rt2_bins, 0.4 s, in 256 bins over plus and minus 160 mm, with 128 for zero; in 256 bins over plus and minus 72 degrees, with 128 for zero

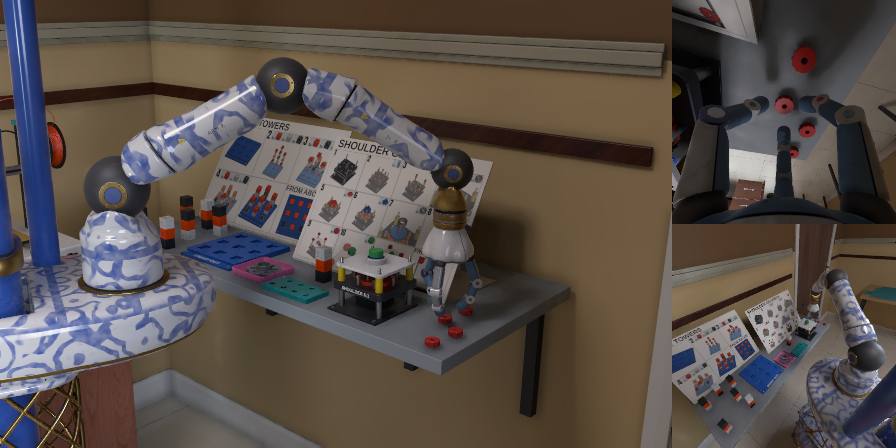R 596 -227 39, 0 0 -100, 14 -99 0, 39, tips 0 -28 147, 24 14 147, -24 14 147. Base. Camera -137 -1352 583, 40 87 -28, 91 -41 0

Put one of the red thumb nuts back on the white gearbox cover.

0 128 128 113 128 128 128 201 128 134 128 124 126 128 132 126 128 128 128 128
